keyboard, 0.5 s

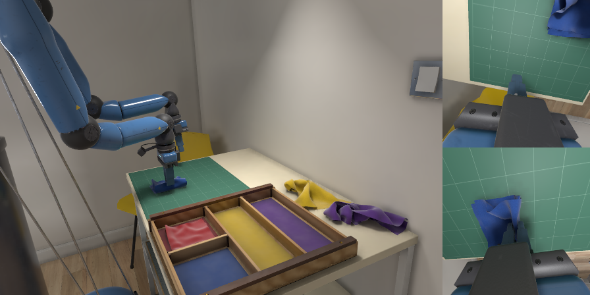R -226 455 1043, -2 100 3, 45 4 -89, 10. L -207 405 1278, 14 98 -11, -91 8 -40, 0. Base. Camera 1286, -2 31 95, 100 7 0

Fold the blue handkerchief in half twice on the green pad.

R> d2 f16 s5 i1 x4
